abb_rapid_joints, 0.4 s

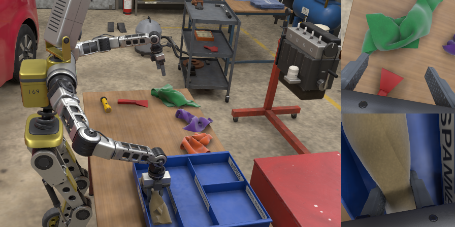R joints 54 75 -75 83 83 -69 -82, 399 -486 19, 0 0 -100, 100 0 0, 35. L joints 81 46 -67 61 72 -87 18, 603 381 211, 26 2 -97, 9 -100 0, 90. Torso joints 432. Base. Camera 89 -1706 1130, 24 84 -49, 97 -23 7
T_ROB_R: MoveAbsJ [53.7,75.0,-74.9,83.1,83.2,-68.9,-81.9], vmax, fine, tool0;
T_ROB_R: g_MoveTo 35.0;
T_ROB_L: MoveAbsJ [81.3,45.7,-67.2,61.3,72.0,-87.3,17.8], vmax, fine, tool0;
T_ROB_L: g_MoveTo 89.6;
Set_torso [432.4];
Set_base [0.0,0.0,0.0];

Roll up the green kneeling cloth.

T_ROB_R: MoveAbsJ [53.9,74.8,-74.8,83.0,83.1,-69.3,-81.9], vmax, fine, tool0;
T_ROB_R: g_MoveTo 55.8;
